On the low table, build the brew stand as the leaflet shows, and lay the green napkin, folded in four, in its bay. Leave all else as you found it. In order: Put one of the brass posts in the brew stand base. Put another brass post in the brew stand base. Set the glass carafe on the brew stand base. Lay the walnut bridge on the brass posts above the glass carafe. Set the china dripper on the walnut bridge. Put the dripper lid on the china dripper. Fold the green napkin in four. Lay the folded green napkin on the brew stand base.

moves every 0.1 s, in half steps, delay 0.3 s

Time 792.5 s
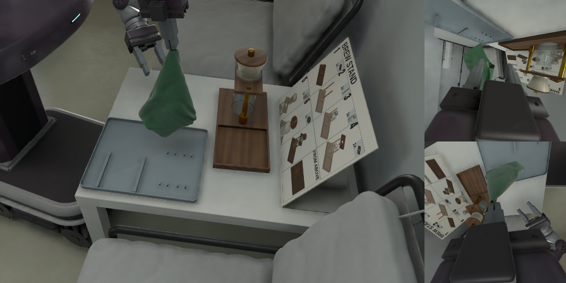C548 R484631435517598499404517521002e419534422 L469679471546550427585500553050e480595530

hold
hold
hold
hold
hold
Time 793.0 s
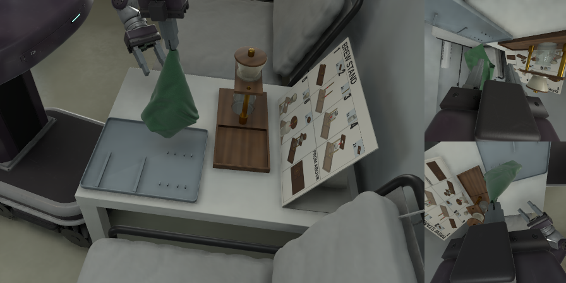C548 R484631435517598499404517522002e419534422 L469679471546550427584500553050e480595530

hold
hold
hold
hold
hold
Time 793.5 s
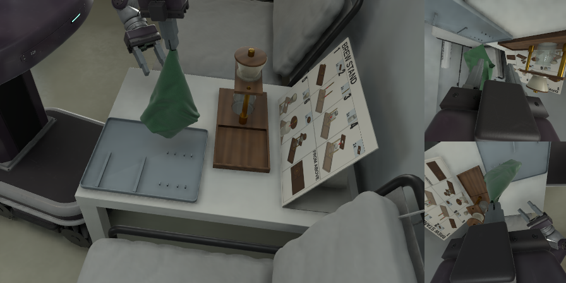C548 R484631435517598499404517522002e419534422 L469679471546550427585500553050e480595530

hold
hold
hold
hold
hold
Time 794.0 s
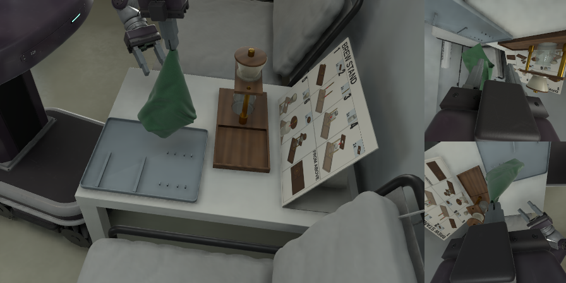C548 R484631435517598499404517522002e419534422 L469679471546550427585500553050e480595530

hold
hold
hold
hold
hold
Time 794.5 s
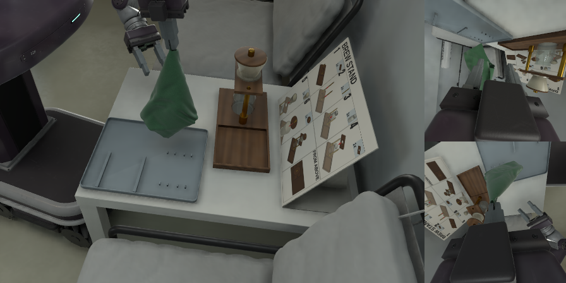C548 R484631435517598499404517522002e419534422 L469679471546550427585500553050e480595530

hold
hold
hold
hold
hold
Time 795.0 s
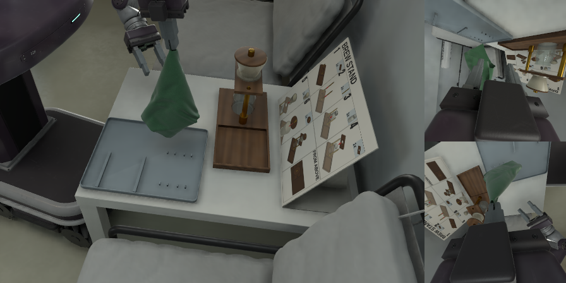C548 R484631435517598499404517522002e419534422 L469679471546550427585500553050e480595530

hold
hold
hold
hold
hold
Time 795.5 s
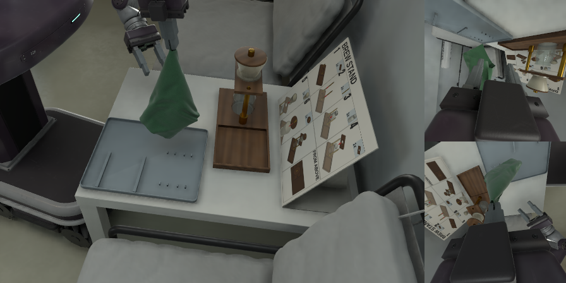C548 R484631435517598499404517522002e419534422 L469679471546550427585500553050e480595530

hold
hold
hold
hold
hold
